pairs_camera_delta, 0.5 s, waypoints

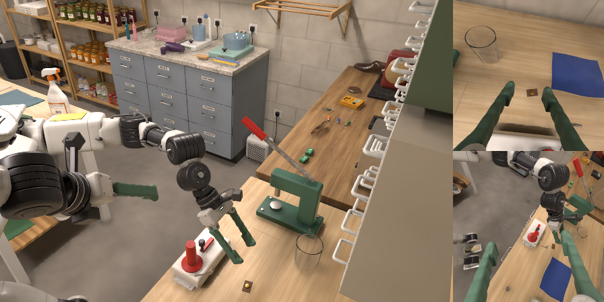R -215 107 682, 20 24 95, 94 -33 -11, 124. L 46 276 927, 54 83 14, -54 47 -70, 56. Camera 873, 0 -82 -57

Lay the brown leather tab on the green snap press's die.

R: position x=+0 y=+1 z=+0 | L: position x=+18 y=+108 z=+28 rotation rx=+2.3 ry=-1.8 rz=+2.1
